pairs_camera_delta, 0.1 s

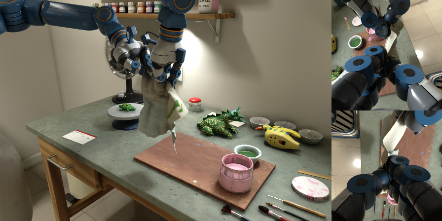R -5 -86 703, -14 82 55, 62 -36 70, 0, tips 0 -4 115, 18 7 119, -18 9 120. L -63 -120 764, 58 77 -26, -75 39 -53, 0, tips 0 4 116, 16 -9 120, -16 -8 120. Camera 491, -1 -93 -37

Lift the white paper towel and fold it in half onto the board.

R: position x=+0 y=-10 z=-7 rotation rx=+5.0 ry=-2.4 rz=+4.6 grip=+1 thumb thumb_x=+0 thumb_y=+6 thumb_z=-4 index index_x=-3 index_y=-6 index_z=-3 middle middle_x=+2 middle_y=-7 middle_z=-3 | L: position x=+0 y=-19 z=-13 rotation rx=+5.8 ry=-2.9 rz=+3.2 thumb thumb_x=+0 thumb_y=-8 thumb_z=-5 index index_x=-2 index_y=+7 index_z=-3 middle middle_x=+2 middle_y=+6 middle_z=-3
